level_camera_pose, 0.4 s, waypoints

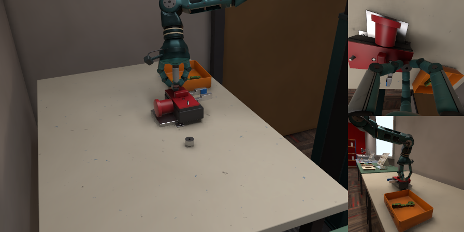R -11 451 1007, -1 98 17, -7 -17 98, 18, tips 0 -16 151, 16 9 151, -15 9 152. Base. Camera 535, -2 49 87, 100 3 0
R497613502499598517493483598018t500500500i500500500m500500500 B500500500

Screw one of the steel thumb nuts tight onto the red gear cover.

R497613502508598516543482588003t500523487i470485478m532482475 B501500500
